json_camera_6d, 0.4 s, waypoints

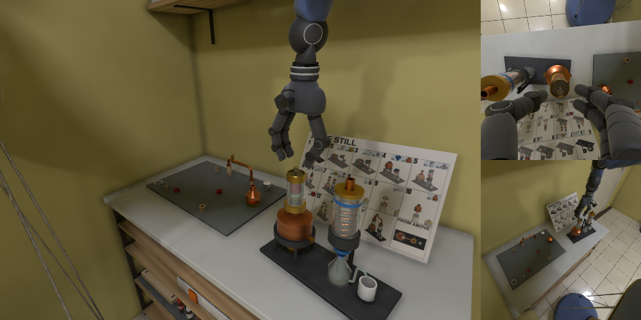R 137 -12 612, 1 90 43, -63 -33 70, 47, tips 0 -36 177, 15 34 178, -15 34 178. Base. Camera 535, -5 -92 -38
{"arm": {"position": [0.137, -0.012, 0.612], "rotation": [-0.774, 0.281, -0.567, -0.633, -0.328, 0.702], "gripper": 0.047, "thumb": [0.000, -0.036, 0.177], "index": [0.015, 0.034, 0.178], "middle": [-0.015, 0.034, 0.178]}, "base": [0.000, 0.000, 0.000]}

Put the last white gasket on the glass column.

{"arm": {"position": [0.103, -0.019, 0.646], "rotation": [-0.757, 0.285, -0.588, -0.653, -0.314, 0.689], "gripper": 0.055, "thumb": [0.000, -0.040, 0.177], "index": [0.015, 0.038, 0.178], "middle": [-0.015, 0.038, 0.178]}, "base": [0.000, 0.000, 0.000]}
